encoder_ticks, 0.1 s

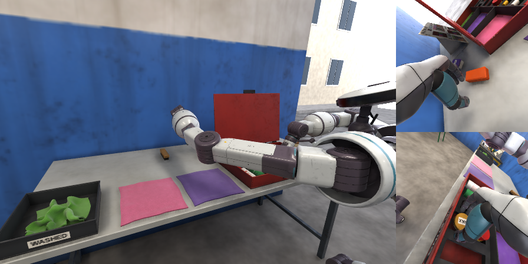R joints 135 46 -99 134 92 -49 0, 490 14 864, 0 -4 -100, 4 100 -4, 62, tips 21 17 153, 30 99 155, 6 99 155. L joints 120 40 -68 49 110 -85 -88, 952 371 922, 24 0 -97, 1 100 0, 50, tips 21 -23 153, 30 -93 155, 6 -93 155. Torso joints 284. Base. Camera -202 868 1361, 87 -40 -28, -41 -91 2
3579,2570,919,3574,3097,1489,2044,62,21,17,153,30,99,155,6,99,155,3419,2508,1278,2601,3298,1086,1052,50,21,-23,153,30,-93,155,6,-93,155,284,0,0,2048

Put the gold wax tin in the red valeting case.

3586,2569,926,3574,3110,1481,2044,62,21,17,153,30,99,155,6,100,155,3419,2508,1278,2602,3298,1086,1052,51,22,-23,153,30,-93,155,6,-93,155,284,0,0,2048
